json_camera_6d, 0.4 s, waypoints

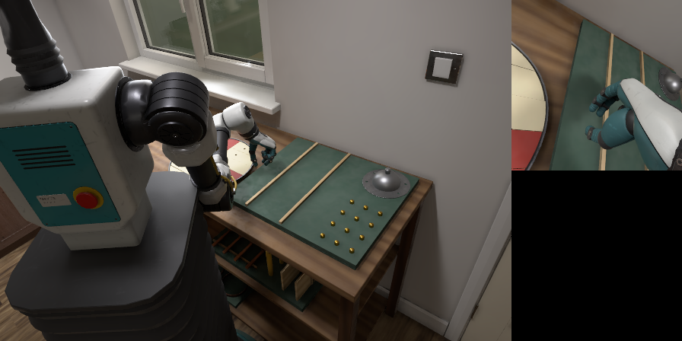R 17 -30 1245, -7 85 52, 88 -20 44, 22, tips 15 28 124, 24 66 125, 6 66 125, -9 40 66, -21 39 59. Base. Camera 814, -11 -79 -60
{"arm": {"position": [0.017, -0.030, 1.245], "rotation": [-0.476, -0.483, 0.735, 0.877, -0.198, 0.438], "gripper": 0.022, "thumb": [0.015, 0.028, 0.124], "index": [0.024, 0.066, 0.125], "middle": [0.006, 0.066, 0.125], "ring": [-0.009, 0.040, 0.066], "little": [-0.021, 0.039, 0.059]}, "base": [0.000, 0.000, 0.000]}

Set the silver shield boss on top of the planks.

{"arm": {"position": [0.076, -0.048, 1.213], "rotation": [-0.523, -0.464, 0.714, 0.851, -0.250, 0.461], "gripper": 0.023, "thumb": [0.015, 0.028, 0.124], "index": [0.023, 0.066, 0.125], "middle": [0.006, 0.066, 0.125], "ring": [-0.010, 0.040, 0.065], "little": [-0.021, 0.039, 0.059]}, "base": [0.000, 0.000, 0.000]}
